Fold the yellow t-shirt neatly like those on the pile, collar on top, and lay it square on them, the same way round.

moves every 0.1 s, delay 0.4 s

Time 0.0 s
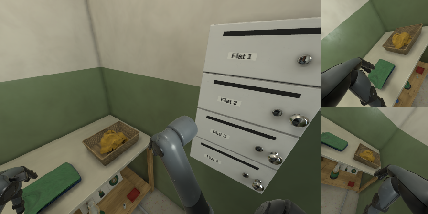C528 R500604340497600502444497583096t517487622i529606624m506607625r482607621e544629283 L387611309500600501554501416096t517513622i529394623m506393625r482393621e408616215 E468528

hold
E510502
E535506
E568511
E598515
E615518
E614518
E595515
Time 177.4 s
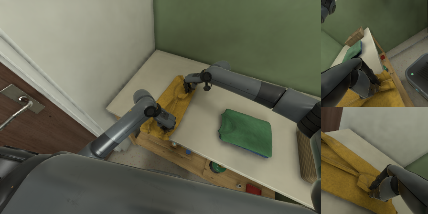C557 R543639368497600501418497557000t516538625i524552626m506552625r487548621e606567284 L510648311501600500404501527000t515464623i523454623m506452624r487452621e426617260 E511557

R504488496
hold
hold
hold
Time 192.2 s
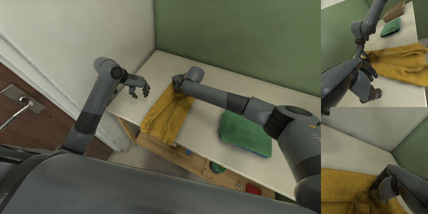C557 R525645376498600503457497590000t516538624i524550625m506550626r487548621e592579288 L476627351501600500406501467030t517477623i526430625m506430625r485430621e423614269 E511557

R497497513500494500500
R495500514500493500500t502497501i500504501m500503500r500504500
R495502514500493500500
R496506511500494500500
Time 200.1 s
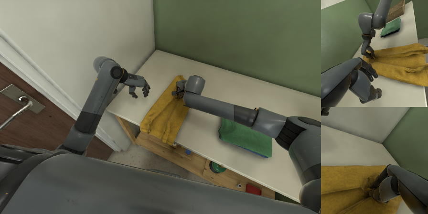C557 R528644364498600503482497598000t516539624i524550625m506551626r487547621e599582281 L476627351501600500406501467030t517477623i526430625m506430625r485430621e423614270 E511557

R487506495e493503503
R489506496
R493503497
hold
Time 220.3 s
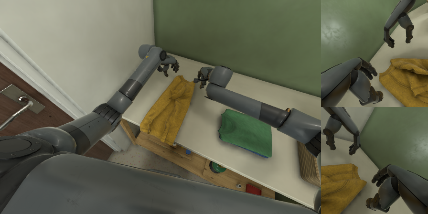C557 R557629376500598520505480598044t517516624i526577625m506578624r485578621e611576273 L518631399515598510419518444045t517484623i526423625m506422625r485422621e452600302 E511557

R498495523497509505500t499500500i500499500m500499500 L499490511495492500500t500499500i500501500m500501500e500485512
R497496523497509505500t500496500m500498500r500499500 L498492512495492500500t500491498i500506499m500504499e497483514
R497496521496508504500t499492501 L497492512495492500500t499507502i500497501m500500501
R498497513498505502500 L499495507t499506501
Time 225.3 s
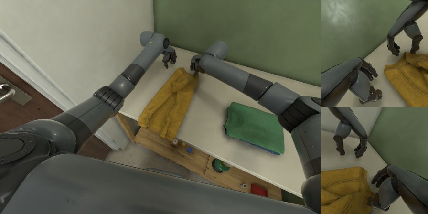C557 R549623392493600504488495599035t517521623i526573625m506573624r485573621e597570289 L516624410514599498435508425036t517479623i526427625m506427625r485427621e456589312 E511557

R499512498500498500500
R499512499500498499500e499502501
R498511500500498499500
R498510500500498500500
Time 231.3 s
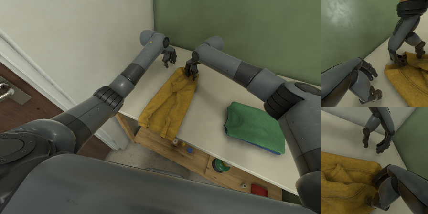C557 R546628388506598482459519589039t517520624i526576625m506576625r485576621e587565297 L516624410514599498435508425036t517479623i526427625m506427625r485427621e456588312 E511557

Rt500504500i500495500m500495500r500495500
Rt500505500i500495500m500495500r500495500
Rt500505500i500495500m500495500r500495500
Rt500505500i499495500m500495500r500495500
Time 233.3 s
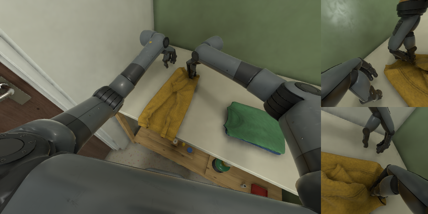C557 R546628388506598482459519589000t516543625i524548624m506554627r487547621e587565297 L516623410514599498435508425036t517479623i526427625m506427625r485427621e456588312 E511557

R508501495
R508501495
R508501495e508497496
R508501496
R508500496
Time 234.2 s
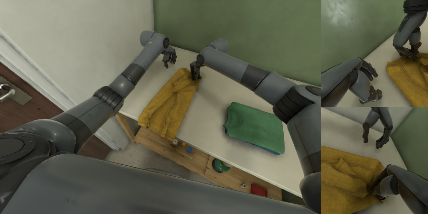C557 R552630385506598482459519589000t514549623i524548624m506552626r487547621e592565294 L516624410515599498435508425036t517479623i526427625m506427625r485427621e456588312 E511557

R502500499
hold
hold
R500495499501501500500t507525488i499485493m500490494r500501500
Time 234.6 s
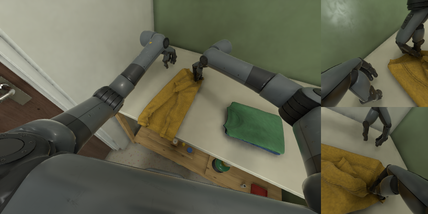C557 R555629383506598482459519589000t514549623i524548624m506552626r487547621e595565292 L516624410515599498435508425036t517479623i526427625m506427625r485427621e456589312 E511557

R501490499503503501500t505512495i500496498m500499498r499507501
R502488499504503501500t502489501i501513501m500510499r498518501
R503488499503504502500t501477501i502523500m500515499r498521501
R505491499504509502500t501474501i502521500m500517499r498520500
R507494500505513503500t502479501r499510499
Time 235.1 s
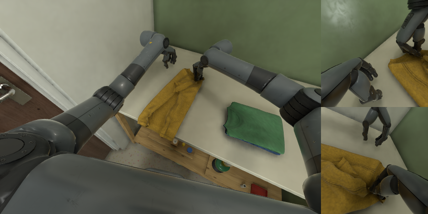C557 R555629383506598482459519589000t514549623i524548624m506552626r487547621e596565292 L516624410515599498435508425036t517479623i526427625m506427625r485427621e456589312 E511557

R508496500505514504500t502489500m500507500r500505499
R509495500505515504500i500502500
R509496500505515503500e511501490
R508495500505515503500t500499500
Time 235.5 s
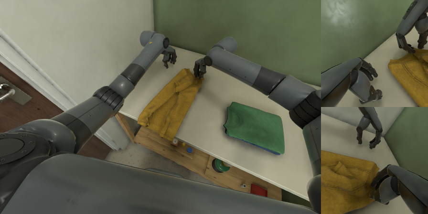C557 R556624383502599488467512594018t515532624i525567625m506566625r486568622e601565289 L516624410515599498435508425036t517479623i526427625m506427625r485427621e456589312 E511557

R509495500505515503500
R508495500505514503500
R505497500503508502500
R501500499501503501500
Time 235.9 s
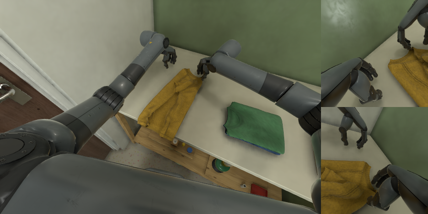C557 R559622384495600496489504599035t517521624i526573625m506573625r485573621e606565284 L516624410515599498435508425036t517479623i526427625m506427625r485427621e456588312 E511557

hold
hold
R497500501500495499500t500503500i500497500m500497500r500497500 L509500499499498500500
R494500502501491497500t500506499m500499500 L519500499498496501500e509493503
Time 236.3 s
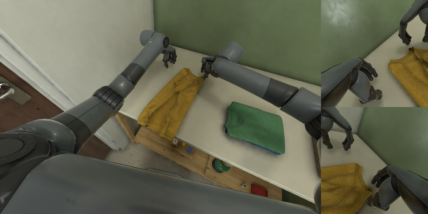C557 R562620384490599504508497600035t517521624i526573625m506573625r485573621e608567281 L516623410514599498435508425036t517479623i526427625m506427625r485427621e456588312 E511557

R493501501501490497500t500502500i500498500m500498500 L524500500499496501500e509488506
R494501501501490497500i500499500m500499500 L523500501499496501500e509487506
R493500501501489497500 L523501500498496500500
R493500501500489498500 L523502499498496500500e515490504
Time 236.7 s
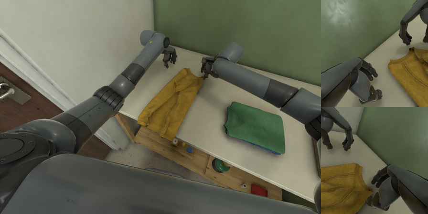C557 R561620384491599504506497600035t517521624i526573625m506573625r485573621e609567281 L517624410515599497436507424036t517479623i526427625m506427625r485427621e457588312 E511557

R494500501500490498500 L523501499499496500500
R494501501501491497500 L522502500499496501500
R496506500501494498500 L514506500
R499512499 L505511499
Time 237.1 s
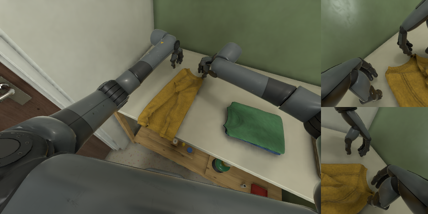C557 R559621384494600504492495600030t517524624i526570625m506571625r485570621e607566282 L526624410513599496440505420036t517479623i526427625m506427625r485427621e462583315 E511557

R500516498 L501513500
R499517498 L502514500
R498516498 L503513500
R499514498 L502512499
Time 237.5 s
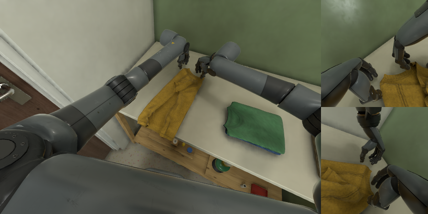C557 R556622385498600505477495597030t517523624i526570625m506570625r485570621e606566283 L535626410513599494445502417036t517479623i526427625m506427625r485427621e469579316 E511557

R499508499 L501507499
R499503500
hold
hold
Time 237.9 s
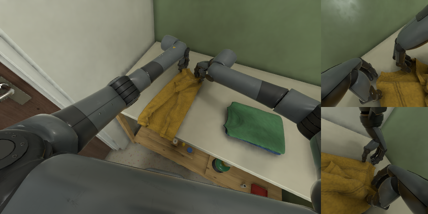C557 R556629384498600504476495597030t517523624i526570625m506570625r485570621e606569283 L536632410513599494445502417036t517479623i526427625m506427625r485427621e471578315 E511557

R501502499t500503500i500497500m500497500r500497500 L500503500t501498501i500503500m500503500r500503500
R501502498t500505500i500495500m500495500r500495500 Lt500495500i499506500m500506500r500505500
R501502497t500505500i500495500m500495500r500494500 Lr500505500
R501502497t500505500i499495500m500495500r501494500 Lt500494500i499506500m500506500r500505500
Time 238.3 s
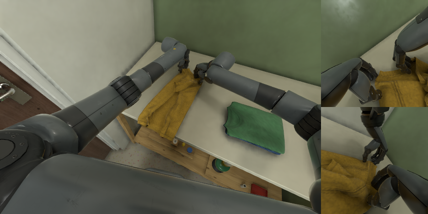C557 R556631384498600505477495597030t516523624i526570625m506570625r485570621e605570283 L537633410513599495445503417036t516479623i526427625m506427625r485427621e472578315 E511557

R501502498t501505500i499495500m500495500r501494500 Li499506500m500506500r500505500
R501502498t501505500i499494500m500495500r501494500 Lt500495500i499506500m500506500r500505500
R501502497t500505500i499494500m500495500r501494500 Lt500494500i499506500m500506500r500506500
R501502497t500505500i499494500m500495500r501494500 Lt500493500i499506500m500506500r500506500
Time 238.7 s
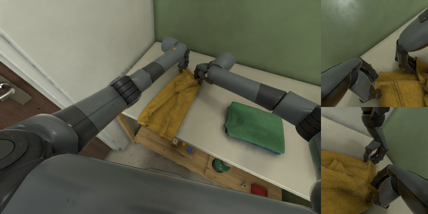C557 R556630383498600505476495597021t516528624i525565625m506566625r486565621e606570283 L537633410513599494445502417028t516477624i525433625m506432625r486432621e472578315 E511557

R501501498t500505500i499494500m500495500r501494499 Li499506500m500506500r500506500
R501501498t500505500i499494500m500494500r501494499 Lt500492499i499507499m500506499r501506500
Rt500505500i499493500m500494500r501494500 Lt500492499i499507499m500506499r501506500
Rt500506500i499493499m500494500 Lt500492499i499507499m500506499r501506500
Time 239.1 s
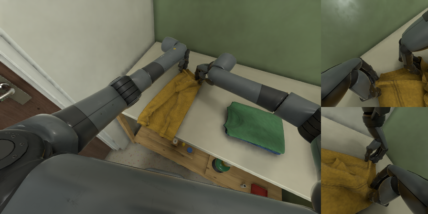C557 R557630382498600505476495597012t517532624i525560625m506561625r486559621e607570282 L537633410513599494445502417019t516474624i525439625m506438625r486437621e472578315 E511557

Rt500507499i499493498m500494499r500495500 Lt501493499m500505500r501506500
Rt500505499i500495499m500497499 Lt501498499i499506499m500504500r501506500
Rt502516495i499489496m500494497 Lt501496499i500504499m500499500
Rt503526489i499483493m500491495 Lt502486496i499508497m500502499
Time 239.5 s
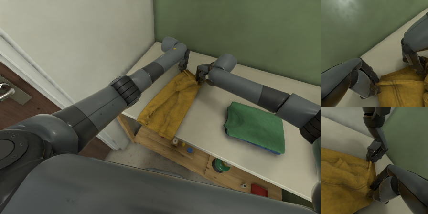C557 R557630381498600505476495597001t516536624i524554626m506554625r487552621e608570281 L537633410513599494445502417005t516468624i524446625m506447624r487445621e472578315 E511557

Rt504534485i498479491m500489494 Lt503475491i499513494m500504497
Lt504468486i499516492m500507496
Lt504468487m500506497
Li499517492
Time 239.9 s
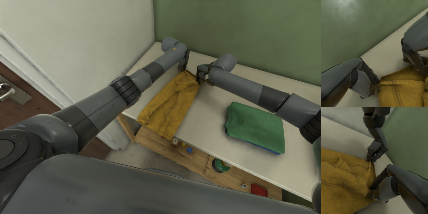C557 R557630381498600505476495597000t516536625i524552625m506553626r487548621e608570281 L537633410513599495445503417001t516467624i524449625m506450624r487452622e472578315 E511557

Lt505473488
hold
hold
R500497500501503501500 L496496499500501499500
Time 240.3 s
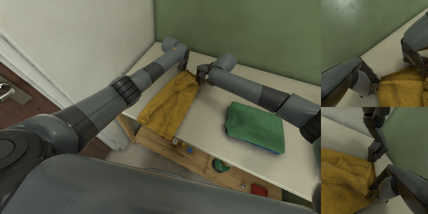C557 R557630381497600505476495597000t516537625i524551625m506553626r487548621e607570281 L537633410513599495445503417000t515461623i524447625m506453622r487452621e472578315 E511557

R500491500501505502500 L493490498501503499500
R499488500502505503500e504496498 L492487498502504499500
R498488500502505503500 L493485498502504498500
R499488500502506502500 L493485498501504498500
R499487500502506502500 L493485499501504499500e485500503
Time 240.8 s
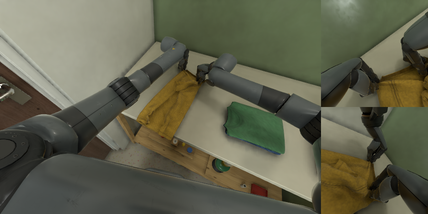C557 R556629381497600506479494598000t516537625i524551625m506553626r487548621e607570280 L536632409514599495444503418000t515460623i524447626m506453623r487452621e470580314 E511557

R499487500502506502500 L494485499502504499500
R499489500502505503500 L494486498502504498500
R499493499501503502500 L496491498
hold
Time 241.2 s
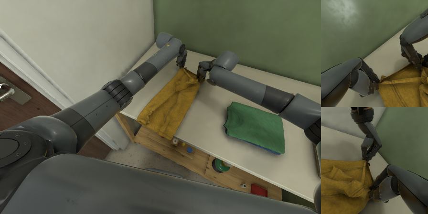C557 R556624381493599509488490599000t516537625i524551625m506553626r487548621e609569279 L533625408516599496439507421000t515460623i524447626m506453623r487452621e464583314 E511557

hold
hold
R499500500 L500499500
hold
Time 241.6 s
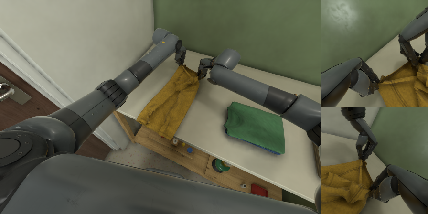C557 R555620381491599511494488599000t516537625i524551625m506553626r487548621e610570278 L531620408517599498436510424000t515460623i524447626m506453623r487452621e459583315 E511557

L500498500
R499500500
L500499500
hold
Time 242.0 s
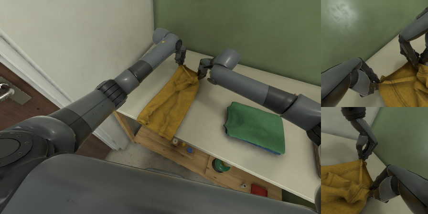C557 R555620381491599511494488599000t516537625i524551625m506553626r487548621e610569278 L531620408517599498436510424000t515460623i524447626m506453623r487452621e459583315 E511557

hold
hold
R500495496501503500500 L495493496
R500491493502506501500 L490487492501500499500
R500489492502508501500 L488485490502500498500
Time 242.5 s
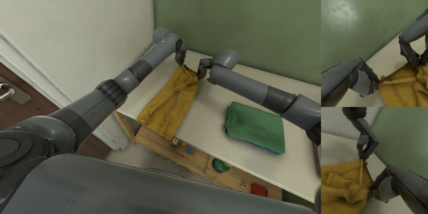C557 R555620381491599511494488599000t516537625i524551625m506553626r487548621e610570278 L531620408517599498436510424000t515460623i524447626m506453623r487452621e459583315 E511557

R500489492502508501500 L489486491
R500489493503507502500 L490486493501501499500
R501490494502507502500 L490486494502500499500
R500494496501504501500 L494491496501500499500
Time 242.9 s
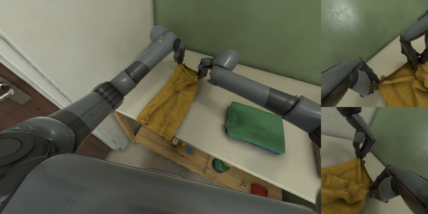C557 R555618379491599514500486599000t516537625i524551625m506553626r487548621e611570277 L529616406518598499436511424000t515460623i524447626m506453623r487452621e456585314 E511557

hold
hold
hold
hold
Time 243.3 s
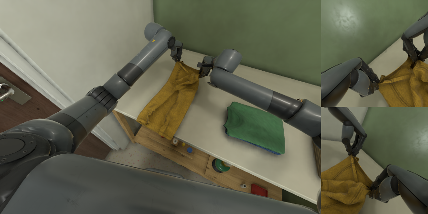C557 R555613377490598518511483598000t515537625i524551625m506553626r487548621e612571274 L524610403520598502436515425000t515460623i524447626m506453623r487452621e450589312 E511557

hold
R501499500
hold
hold
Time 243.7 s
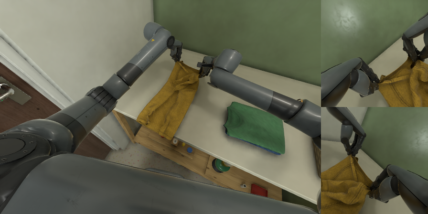C557 R555613376490598518511483598000t515537625i524551625m506553626r487548621e613571274 L524610403520598502436514425000t515460623i524447626m506453623r487452621e449589312 E511557

hold
hold
R494495490502500500500 L491493488502501499500
R487492480504499500500 L483487476503502497500
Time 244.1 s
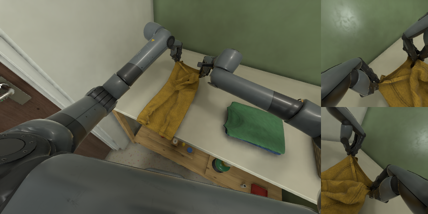C557 R555613377490598518511483598000t515537625i524551625m506553626r487548621e613571274 L524610403520598502436514425000t515460623i524447626m506453623r487452621e449589312 E511557

R483490475505499500500e508500488 L479485470503502497500
R482490474505499500500 L480486469503503497500
R483492474504499501500 L481490469503503497500
R483496473504498501500 L481494467502503497500
R483496472504498501500 L479495466502504496500
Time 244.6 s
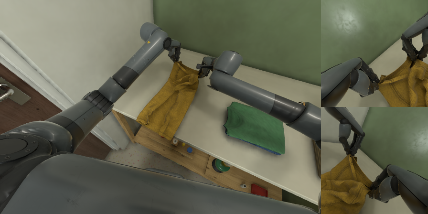C557 R552611372490597521510480597000t515537625i524551625m506553626r487548621e614571271 L521608398522597504435518426000t515460623i524447626m506453623r487452621e444592309 E511557

R484496474504499500500 L480495469503504497500
R490498484 L488497480
L496499493
R500501501
